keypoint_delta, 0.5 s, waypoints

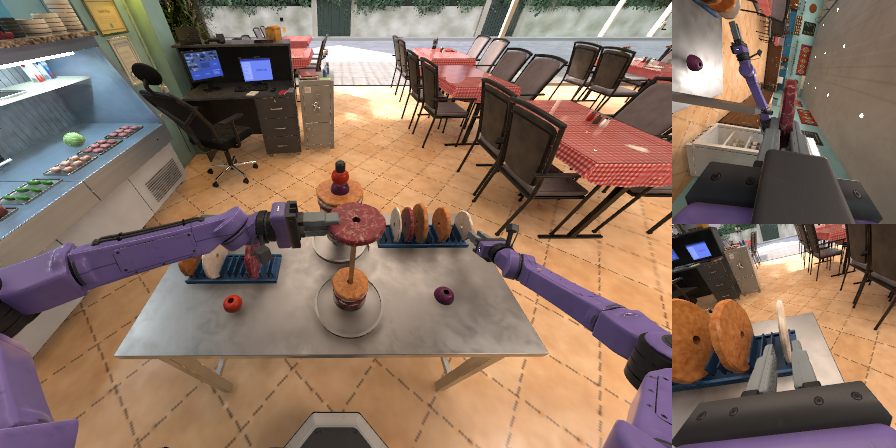R 516 614 561, -1 37 93, 100 0 1, 23. L -5 335 339, 100 0 8, 0 -100 0, 16. Base. Head 0 45. Camera 717, 0 70 71, 100 0 0

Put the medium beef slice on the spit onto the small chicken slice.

R500500500 L500662502500505501500494501 B500500500
